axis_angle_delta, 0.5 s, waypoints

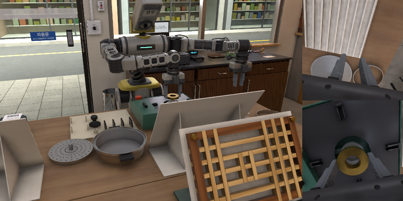R 410 54 109, 0 0 -100, 1 100 0, 66. L 474 416 154, 1 0 -100, 1 100 0, 30. Base. Camera 1559 -443 564, -89 29 -36, 31 95 -1

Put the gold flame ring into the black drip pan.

right position: 0.1 0.0 -0.6; rotation: -0.01 -1.00 -0.03 0.4; gripper: 6.1
left position: 0.0 0.0 0.0
base: 0.0 0.0 0.0
